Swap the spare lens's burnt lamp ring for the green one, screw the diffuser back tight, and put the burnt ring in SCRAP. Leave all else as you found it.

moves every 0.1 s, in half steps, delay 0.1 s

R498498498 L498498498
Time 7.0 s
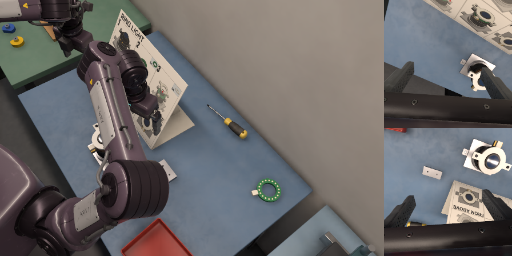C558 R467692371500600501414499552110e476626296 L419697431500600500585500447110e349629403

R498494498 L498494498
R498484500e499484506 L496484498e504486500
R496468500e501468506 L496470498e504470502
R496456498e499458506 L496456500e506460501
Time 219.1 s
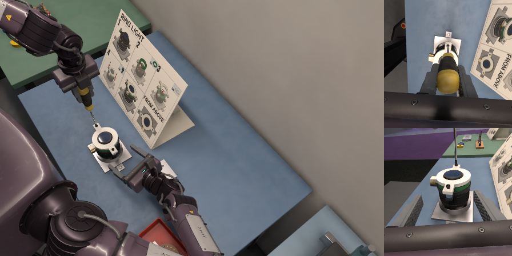C558 R449735368427521565567499575084e516674262 L426698397500600500579500562029e355606414

L496498498
L496494498
L498488498500498500500
L498490498500490500500
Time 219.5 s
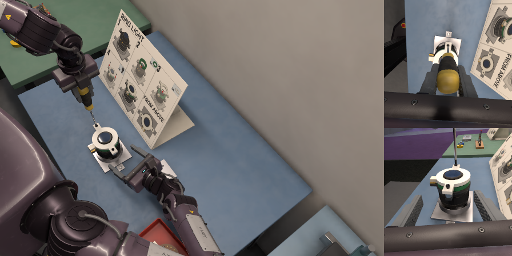C558 R449735369427521565567499575084e516674262 L426697397500600500579500562029e354606414

L496496498500478500500
L496500500500444500500
L498500502500410500500
L498500500500396500500
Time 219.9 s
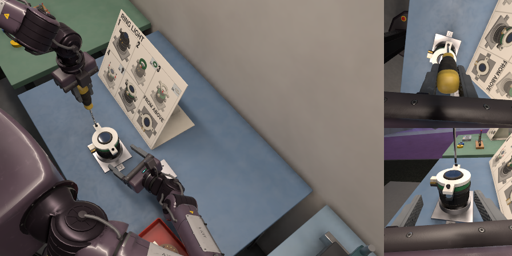C558 R449735368427521565567499575084e516674262 L426696397500600500555500583029e354608416

L496500500500392500500e505510509
L498498500500392500500
L498498500500392500500
L498498498500392500500e505508509
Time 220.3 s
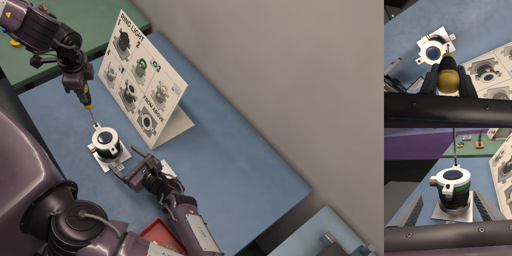C558 R449735368427521565567499575084e516674262 L426696398500600500487500599029e355609418

L498498500502392500500
L498500500502394500500e502498498
L498500498500392500500e499492494
L496498498500392500500
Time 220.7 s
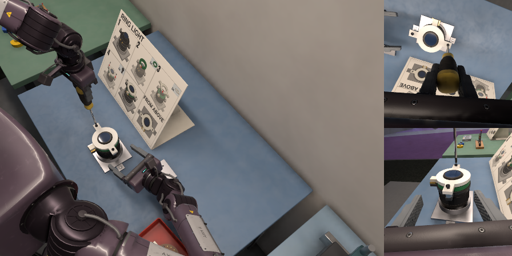C558 R449736368427521565567499575084e516674262 L426696398500600500413500550029e355610418

L496498498500392500500e503506506
L498500500500392500500e502504504
L498500500500394500500e501492494
L498498498500394500500
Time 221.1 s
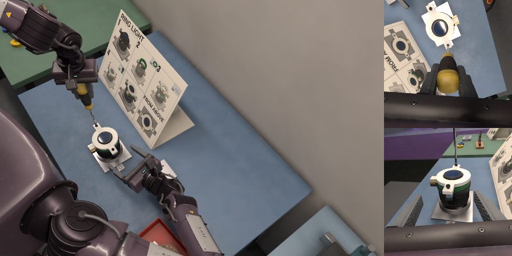C558 R449735368427521565567499575084e516674262 L426696398500600500402500481029e355611419

L496496498500392500500e502502504
L498498500500390500500
L498498500500392500500e501494494
L498498498500392500500e499490492
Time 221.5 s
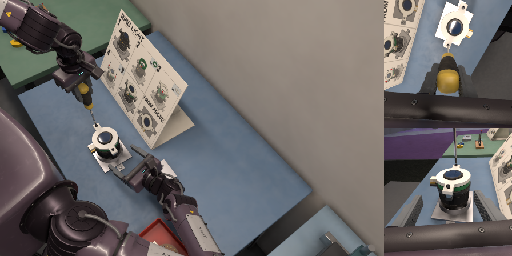C558 R449735368427521565567499575084e516674262 L426696398500600500447500415029e355611419

L498498496500392498500
L498500498500392500500e505508509
L496500500498398500500
L498498500500424500500
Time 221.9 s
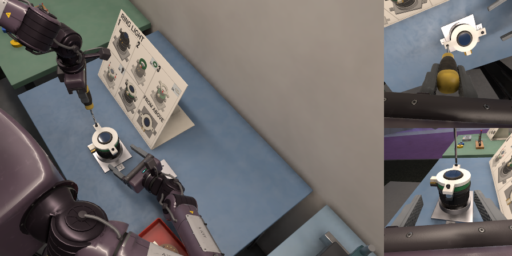C558 R449735368427521565567499575084e516674262 L426696397500600500526500403029e355611419

L496500500500454500500
L496504498500480500500
L498508498
L498508498
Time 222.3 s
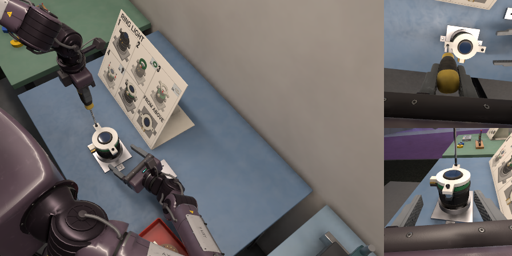C558 R449735368427521565567499575084e516674262 L426697397500600500561500421029e356613420

L498508498500500498500
hold
hold
hold
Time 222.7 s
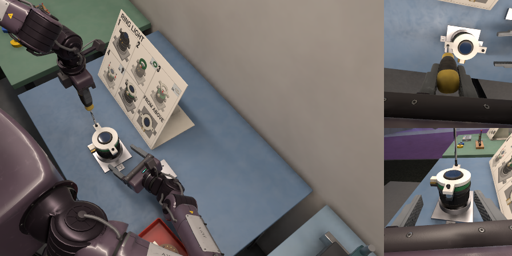C558 R449735368427521565567499575084e516674262 L426698397500600500562501421029e356613421

L500506500498522500500e500496498
L498506500498546498500
L496506498500574498500
L496506498500594498500e499494494
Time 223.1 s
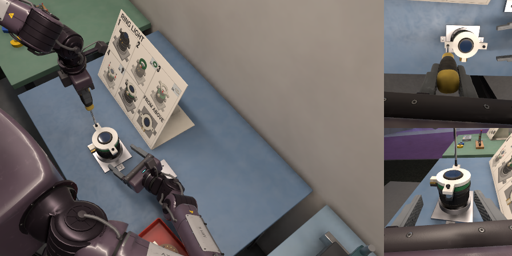C558 R449735368427521565567499575084e516674262 L426698397500600500542500409029e356612420

L498506498500602500500
L498506498500604500500
L498506500498606500500e497492494
L496506500498606498500
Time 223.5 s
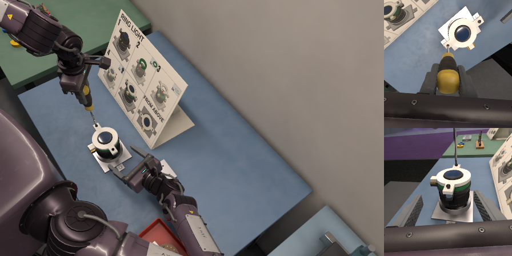C558 R449735368427521565567499575084e516674262 L426698397499600501467501405029e356609418

L496506498498606498500
L496506498500606498500e499492492
L498506498500606500500
L498506500498606500500e501490490
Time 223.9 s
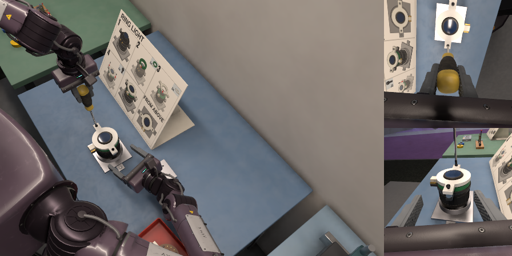C558 R449735368427521565567499575084e516674262 L425698397500600501415500448029e355608416

L498506500498604500500
L496506498498604498500e503510508
L496506498500606498500
L496506500498606500500
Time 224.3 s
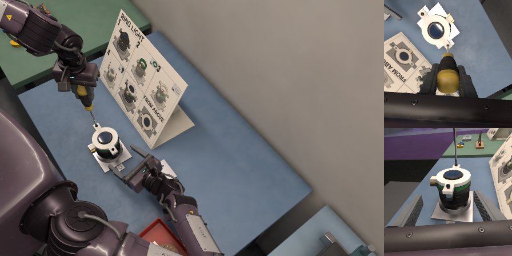C558 R449735368427521565567499575084e516674262 L426698398500600501403500523029e355606415

L498506500498604500500
L498506498500604500500e503508506
L496506498500606498500
L496506500498606498500
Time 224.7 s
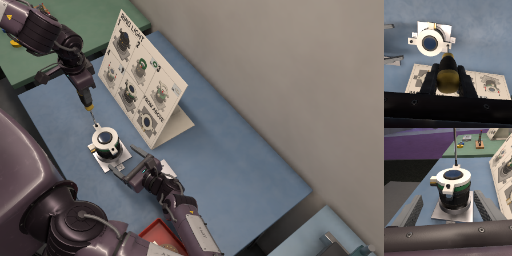C558 R449736368427521565567499575084e516674262 L426698398500600501448500585029e355607415

L496506500498606500500
L496506498500606500500e505506507
L496506498500604500500
L498506500498600500500
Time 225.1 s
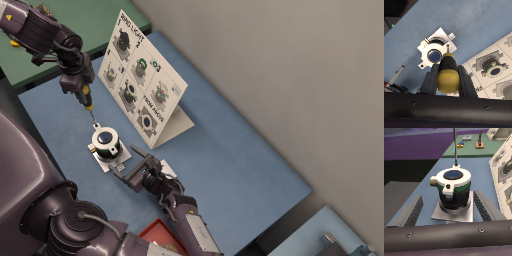C558 R449735368427521565567499575084e516674262 L426698397500600500524500597029e355607415

L496506500498584500500
L496506500500562498500
L496506500500534498500
hold
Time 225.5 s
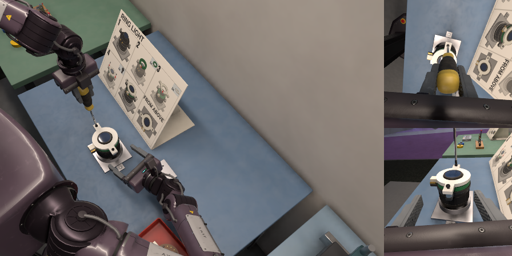C558 R449735368427521565567499575084e516674262 L426698397500600500577500563029e355606415

hold
L498504500
L498500500
L498494498
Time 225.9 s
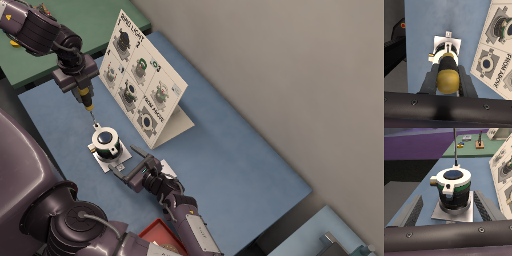C558 R449735368427521565567499575084e516674262 L426698397500600500579500562029e355606415

L498488498500500500500
L498490498500492500500e501492494
L498496498500476500500
L498498498500442500500
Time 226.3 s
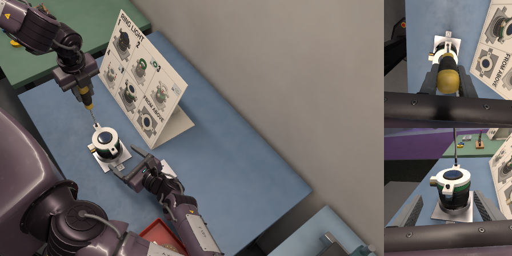C558 R449735368427521565567499575084e516674262 L426696397500600500575500566029e354605414

L498498500500410500500
L496500500500396500500e503510510
L496500498500394498500
L496500498500392500500
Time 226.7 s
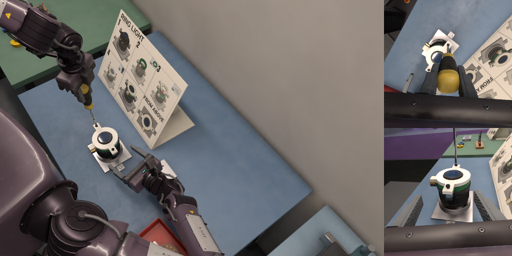C558 R449735368427521565567499575084e516674262 L426696397500600500528500596029e355607416

L498500500500392500500e507510509
L498500500500392500500
L498498500500392500500
L496496500500392500500e503508506
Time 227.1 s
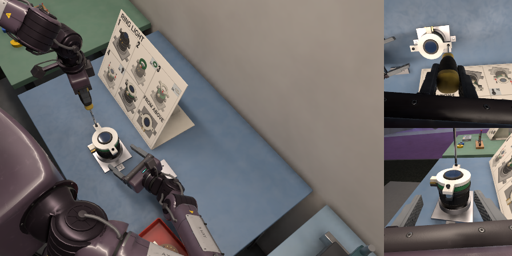C558 R449735368427521565567499575084e516674262 L426697397500600500449500586029e355610418

L496498500500392500500e502500500
L496498498500392500500e501490492
L498498498500394500500
L498500498500392500500e504504504
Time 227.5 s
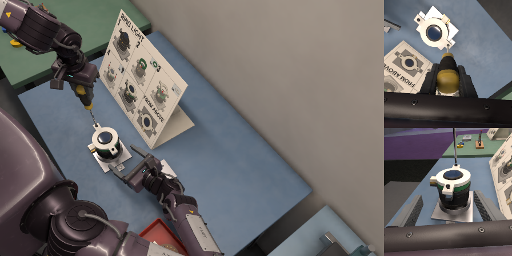C558 R449735369427521565567499575084e516674262 L426696398500600500402500522029e355610418

L498500500500392500500
L498500502500392500500e502498500
L498498500500392500500e501492494
L496498498500392500500
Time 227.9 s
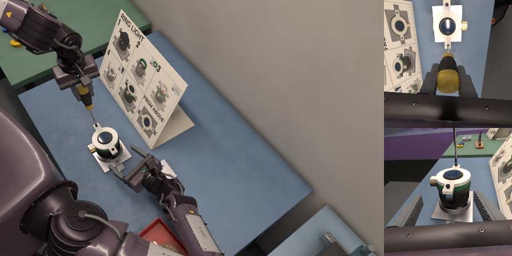C558 R449735369427521565567499575084e516674262 L426697398500600500418500443029e355611419

L494498497500392500500e501508506
L496498500500392500500e502502502
L498498500500392500500e501490492
L498498498500392500500
